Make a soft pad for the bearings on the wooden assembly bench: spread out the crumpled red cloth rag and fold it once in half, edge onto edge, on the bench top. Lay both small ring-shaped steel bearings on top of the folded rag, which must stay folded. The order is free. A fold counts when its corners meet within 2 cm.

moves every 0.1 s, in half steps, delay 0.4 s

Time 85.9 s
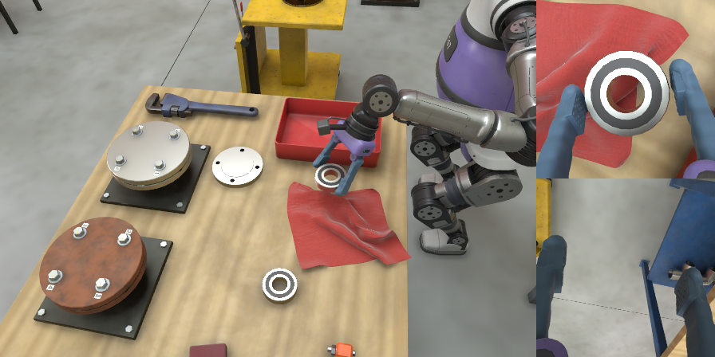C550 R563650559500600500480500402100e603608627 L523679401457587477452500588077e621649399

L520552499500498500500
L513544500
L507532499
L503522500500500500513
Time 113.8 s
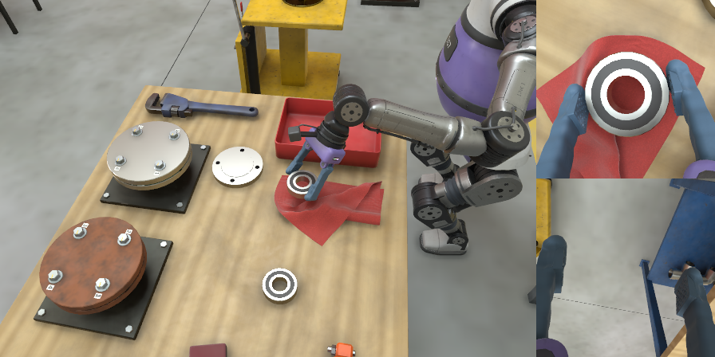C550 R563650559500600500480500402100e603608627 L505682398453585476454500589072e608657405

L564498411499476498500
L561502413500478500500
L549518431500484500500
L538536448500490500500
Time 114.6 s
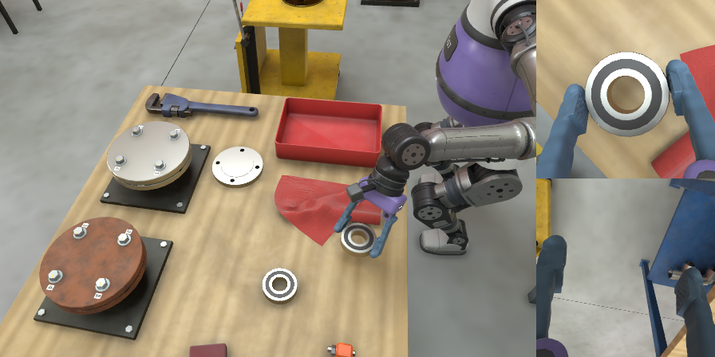C550 R563650559500600500480500402100e603608627 L531683360464585462427500569072e630643396

L501512502
L501502502
hold
L498498501
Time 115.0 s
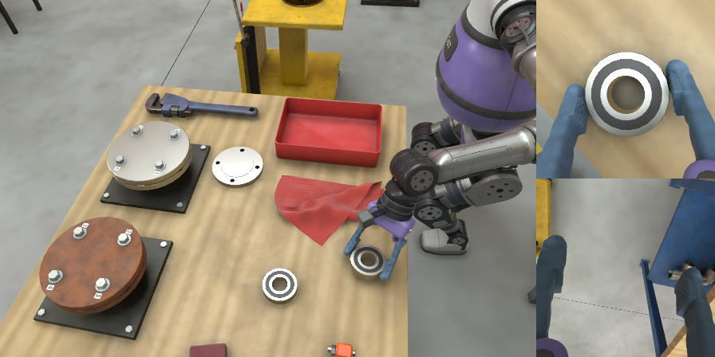C550 R563650559500600500480500402100e603608627 L535693354465585461426500567072e632640396

L501484502
L501464504500500500497
L498442510500506497500
L488434517502516493486
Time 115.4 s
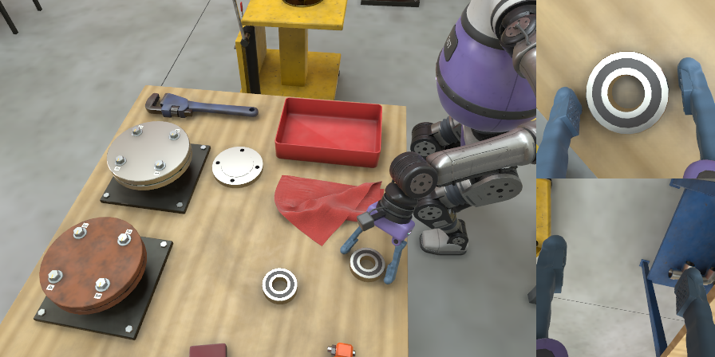C550 R563650559500600500480500402100e603608627 L535694354465585461426500567090e632640396

L467454530505534488500
L451482541509548482487
L443500544509554480500
L442504546509556480489e398544540
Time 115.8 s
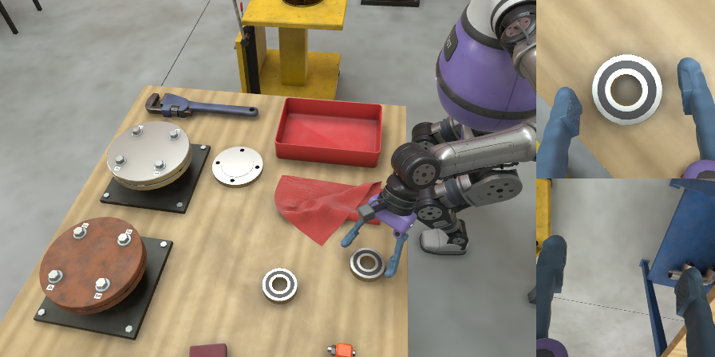C550 R563650559500600500480500402100e603608627 L535686355465585462427500568087e632640396

L443504547507556481500
L446502545506554482494
L457504536506542485500
L471500524504528489500
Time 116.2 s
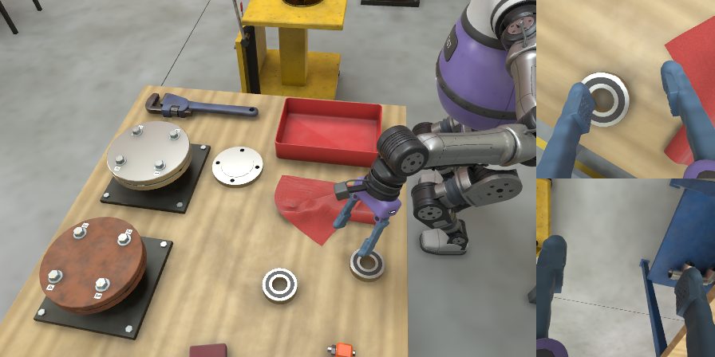C550 R563650559500600500480500402100e603608627 L526680363466592479453503588064e618651400

L486498511501516494500
L497500503
hold
hold
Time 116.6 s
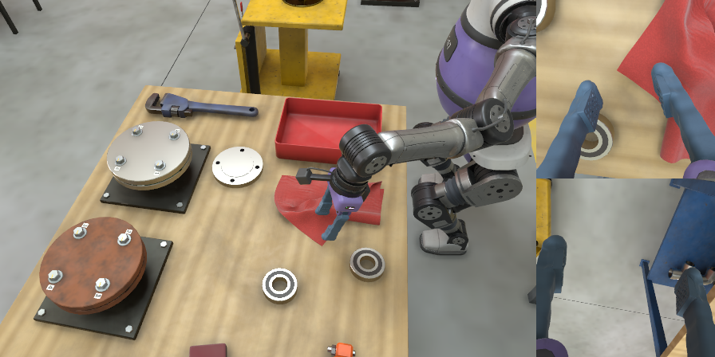C550 R562650559500600500480500402100e603608627 L515681373474596497490500600048e596651412

hold
hold
L499516498501500502500
L497536497501500504500
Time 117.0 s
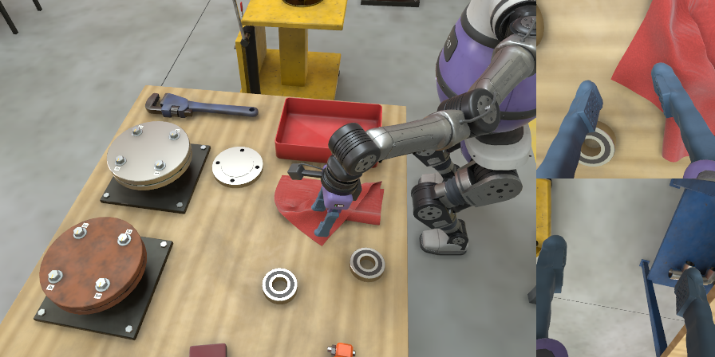C550 R563650559500600500480500402100e603608627 L513681374476597499498500600048e592648415

L496552495
L497558497
L500548500
L500534500500500500460
L500516500500500500460
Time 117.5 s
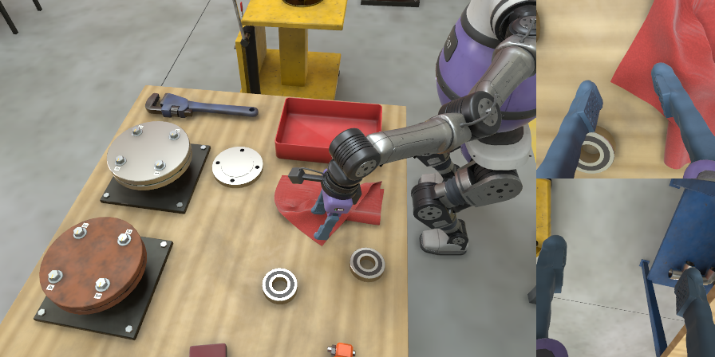C550 R563650559500600500480500402100e603608627 L513685374475597499497500600048e594651414

L500512503500500500460
L498512501500500500460
L500510497499498498490
L500508500499500498495
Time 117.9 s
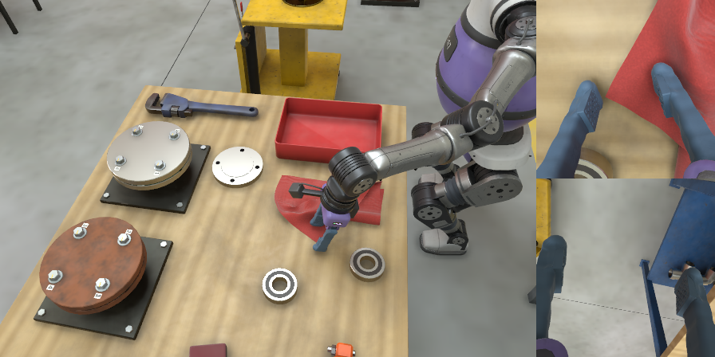C550 R563650559500600500480500402100e603608627 L512695374474597500497500600048e595655413

L500510500
L500510500500500500500
hold
hold
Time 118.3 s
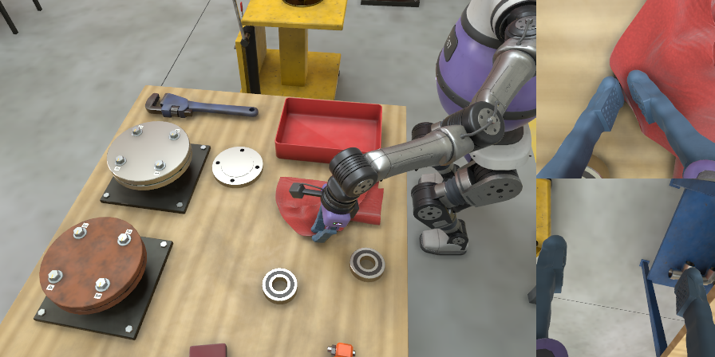C550 R563650559500600500480500402100e603608627 L512695374474597500497499600007e596656412

hold
hold
L497492503496496498500
L496474508493492498500
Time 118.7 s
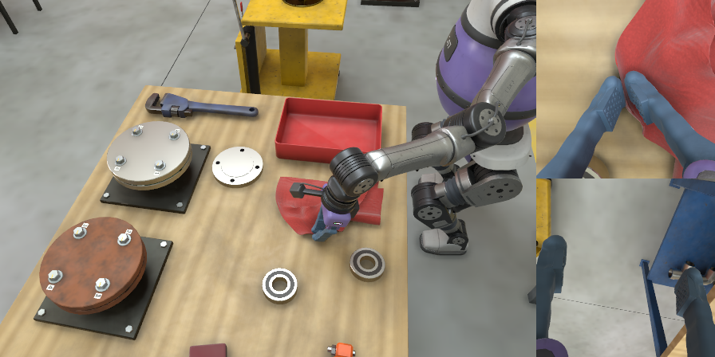C550 R563650559500600500480500402100e603608627 L513696374473596500497500600002e596656412

L493450516490486498500
L489432525487482497500
L481432539485476497500
L477444550482472497500
L473462561479472497500
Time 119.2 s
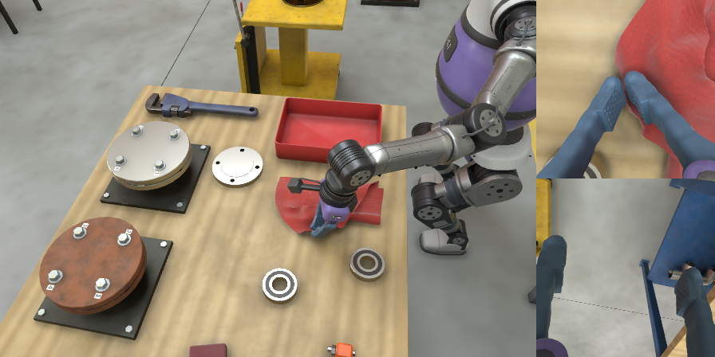C550 R562650559500600500480500402100e603608627 L512692376475597495493503600002e597656412

L471478565479470497500
L470500567479472497500
L470520564482474497500
L473532559485478497500
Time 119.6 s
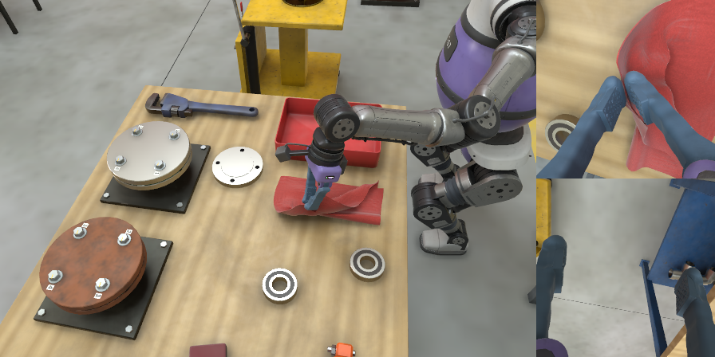C550 R563650559500600500480500402100e603608627 L507678387480595476472518594002e592653416

L477534553486480499500e471502534
L480528542489484499500e477494529
L487518529493490498500e479494525
L493510514497494500500
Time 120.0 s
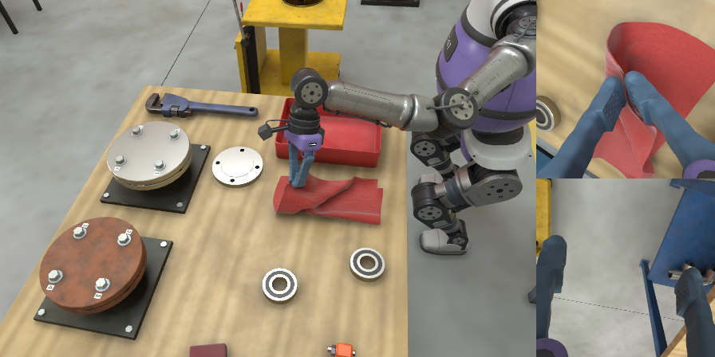C550 R563650559500600500480500402100e603608627 L501679399488591461456530585002e585654422

L498504504
hold
hold
hold
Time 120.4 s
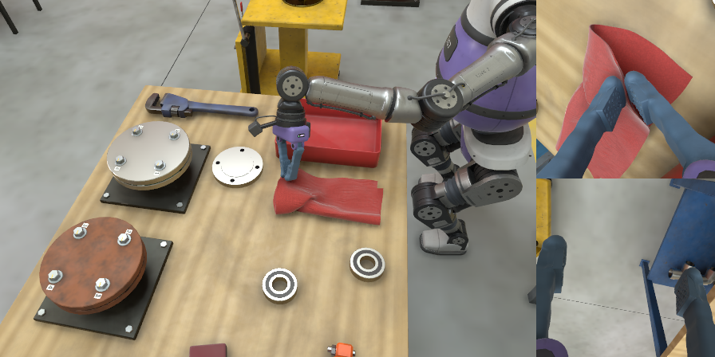C550 R563650559500600500480500402100e603608627 L497685408493588453448537577002e579653430

hold
hold
hold
hold
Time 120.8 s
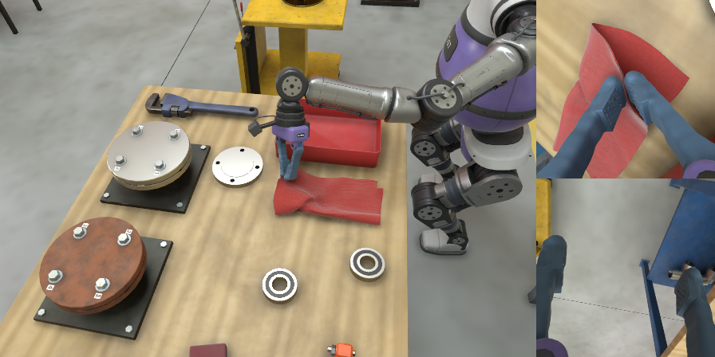C550 R563650559500600500480500402100e603608627 L497685408493588453448537577002e579654430

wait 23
L498510504
L495520509
L495528512
L496530514
L495528512
L495520509500502500528
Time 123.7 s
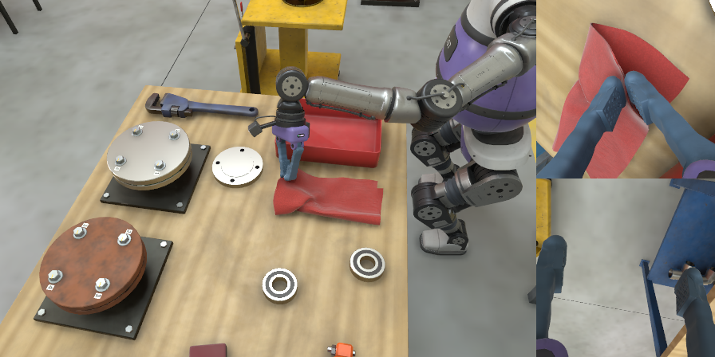C550 R563650559500600500480500402100e603608627 L497686408493588453448537577002e579654430

L498510507
hold
L498500501
L497496505
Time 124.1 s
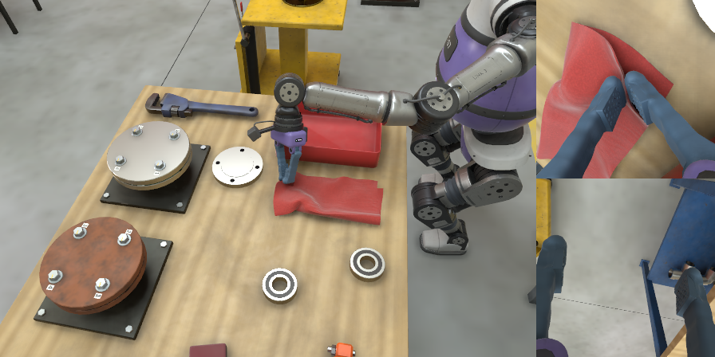C550 R563650559500600500480500402100e603608627 L496693411493588453448537577002e579657431

L492490515
L488476526
L482456535
L484442534500500500504e480462529
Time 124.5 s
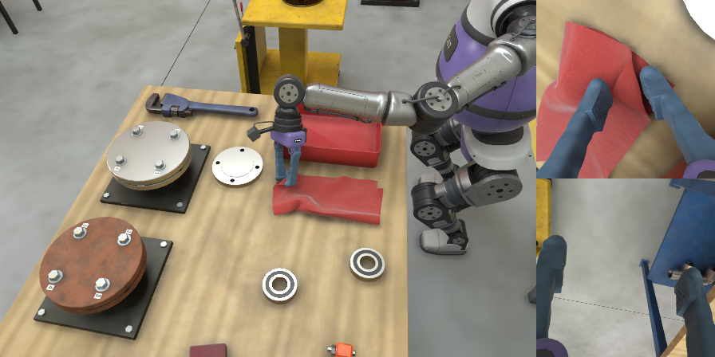C550 R563650559500600500480500402100e603608627 L496693412493588453448537577030e578657431

L498428510501498502500e494456508
L516426479502496506514
L539454447503496510500
L556486423504494515510
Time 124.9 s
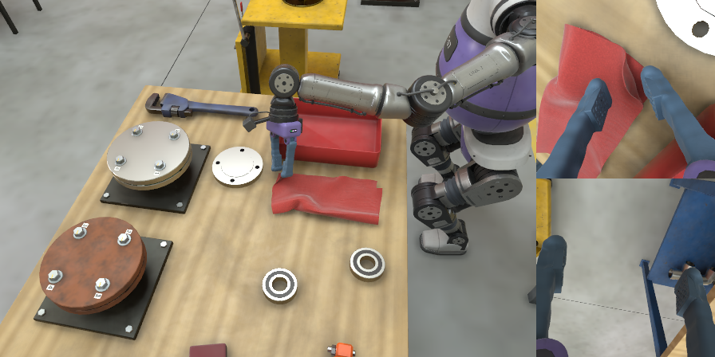C550 R563650559500600500480500402100e603608627 L493687417493588453448537577030e575654436

L562502412506492516500
L562504412507492515510
L562502415507492515500
L564502414506492516511
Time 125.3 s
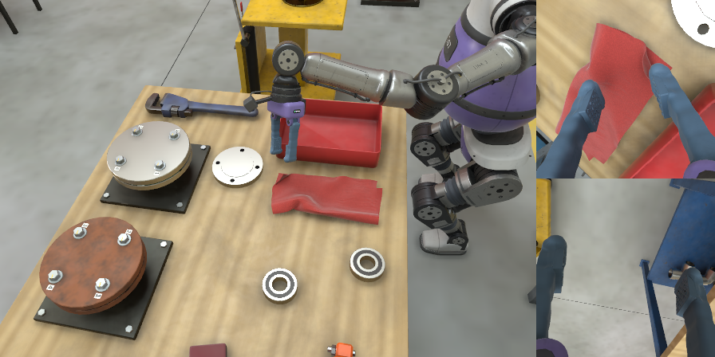C550 R563650559500600500480500402100e603608627 L496674414490588454445534576044e578648431

L564504414506492516500
L562502415506492516511
L561502413506492516500
L561502413506492516509
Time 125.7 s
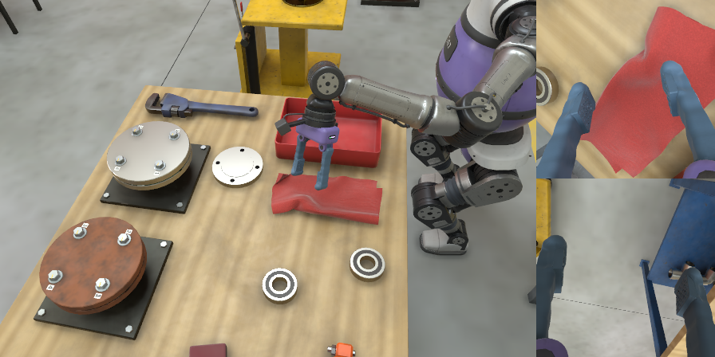C550 R563650559500600500480500402100e603608627 L510674394482588457437523574063e596651412

L559502417507494515500
L557502424506494513504
L542500441503494510500
L528500461502496506500
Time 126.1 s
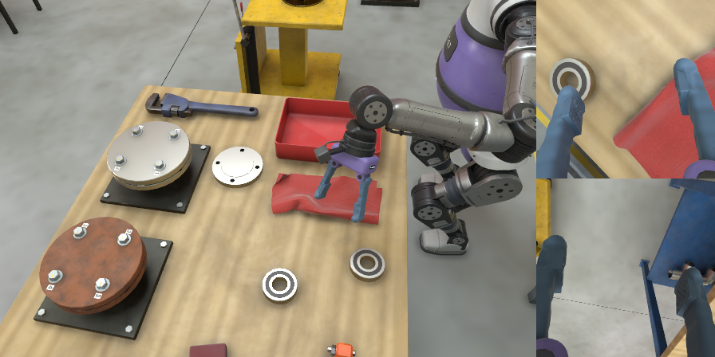C550 R563650559500600500480500402100e603608627 L526675373472587459430510570088e621648399

L513502481501498504500
hold
L500500500
hold
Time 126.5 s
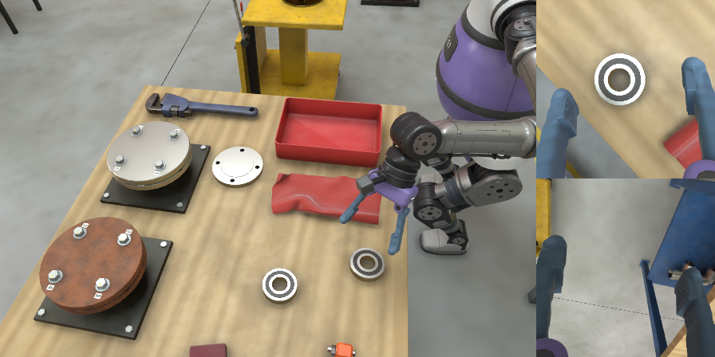C550 R563650559500600500480500402100e603608627 L536675359466586461426501568096e631644396

L500502500
L497516497
L496532495
L492550494
L492560491
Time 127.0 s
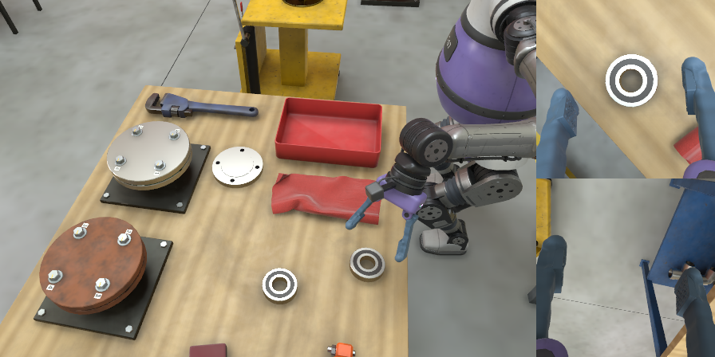C550 R563650559500600500480500402100e603608627 L538675356465585461426500567096e634643396

L494556492
L496544495
L497534497
L499526498
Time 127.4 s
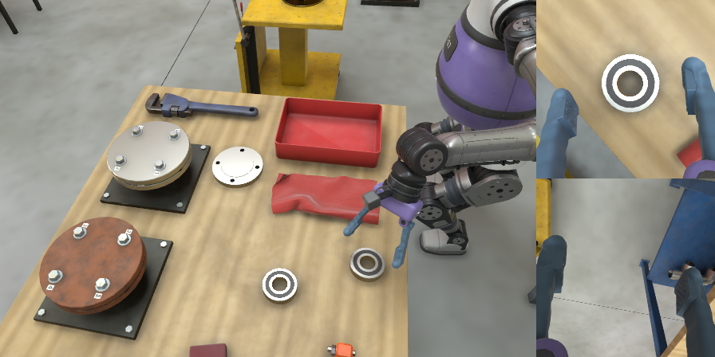C550 R563650559500600500480500402100e603608627 L536684355465585461426500567096e633643396

L497514500
L500504500
L500500500
L500500500500500497460
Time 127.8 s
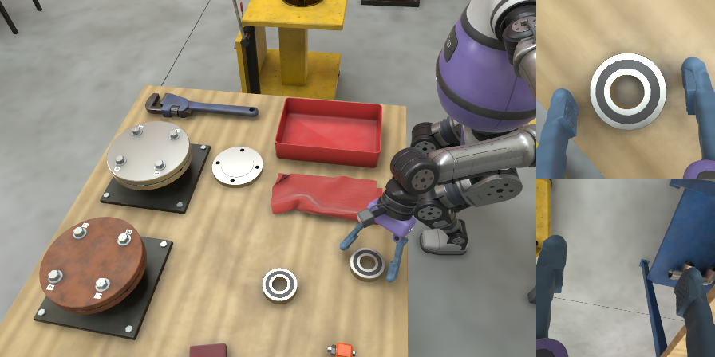C550 R563650559500600500480500402100e603608627 L536692354465585461426500567096e632644396

L500500500500500497460
L500500500500500500461
hold
hold
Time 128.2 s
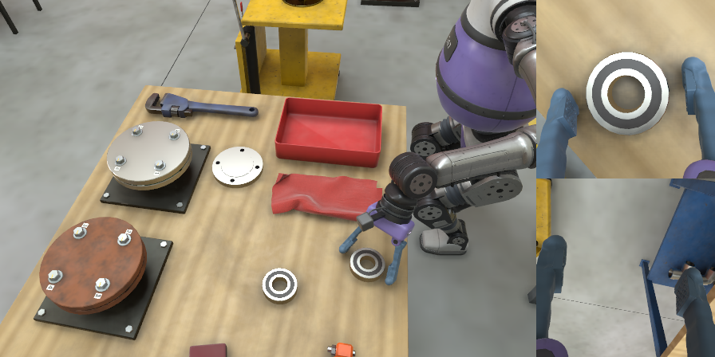C550 R563650559500600500480500402100e603608627 L535694354465585461426500567096e632644396

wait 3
L495482507
L489464515
L482446528500502500500
L475438539500504500500
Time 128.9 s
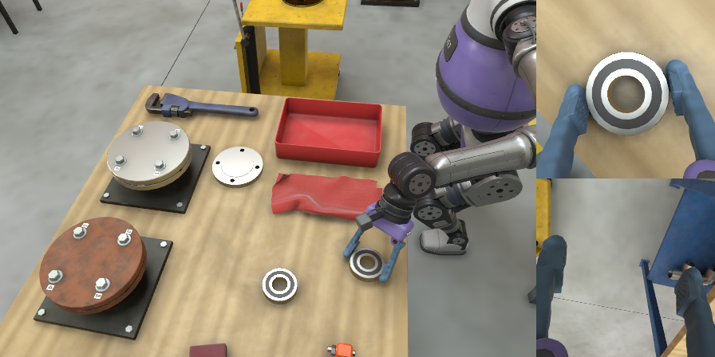C550 R563650559500600500480500402100e603608627 L535694354466586461426500567072e632644396

L464448553498510501500
L452468568498518501500
L446488579500522500500
L444500583500526500500
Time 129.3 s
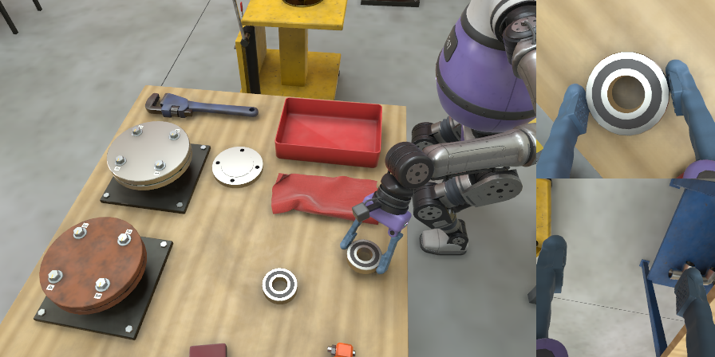C550 R563650559500600500480500402100e603608627 L533688357465586462426500567072e630645396

L442506584501526502500
L444508583501526502500
L447510580500526500500e457510514
L450516575500524500500
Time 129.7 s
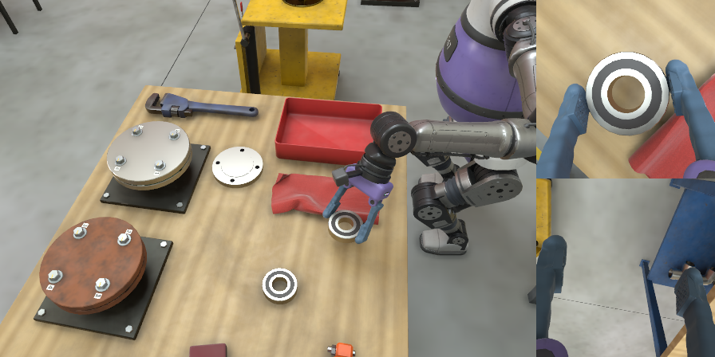C550 R563650559500600500480500402100e603608627 L523680371461585466435501576072e623647398

L463530556500514500500
L477542538500506500500
L480534529
L480520529
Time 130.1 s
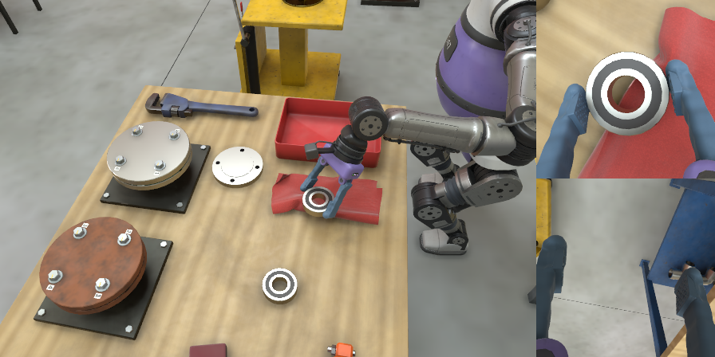C550 R562650559500600500480500402100e603608627 L511683390455585474451500587072e614651401

L481510531
L480508529
L484506524
L488508520500500500518
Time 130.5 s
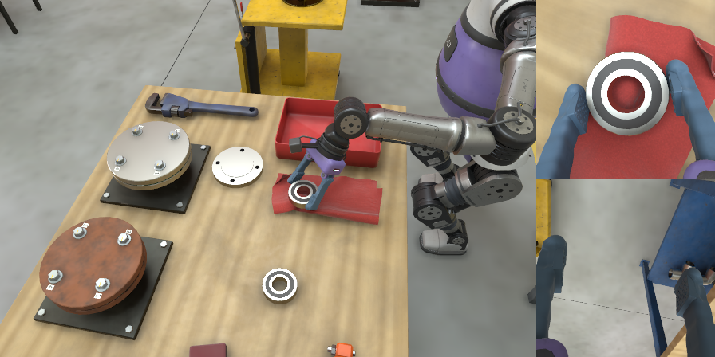C550 R562650559500600500480500402100e603608627 L504690400453585478457500591072e609654404

L493504511
hold
hold
hold
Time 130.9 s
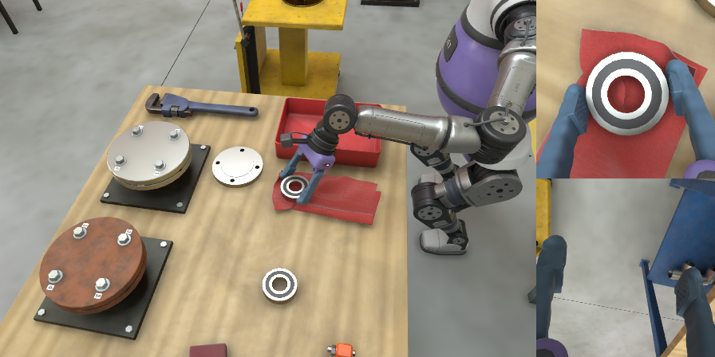C550 R562650559500600500480500402100e603608627 L500693406453586478457500590072e604655407

hold
L502500499
L503484500
L504464502500500500497
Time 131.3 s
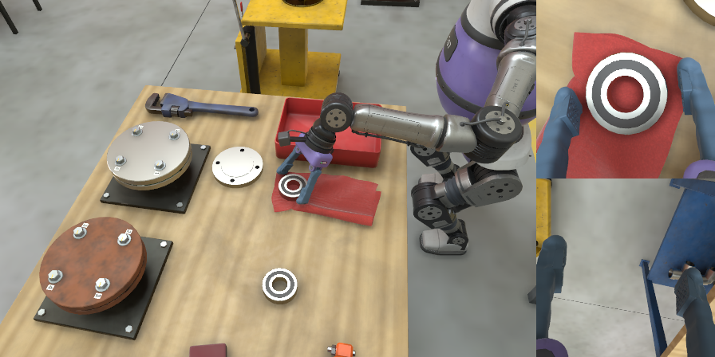C550 R563650559500600500480500402100e603608627 L499693407453585477457500590090e603656407

L512446498500504497500
L522436492502508493489
L548454476502518483500
L572482461504530473489
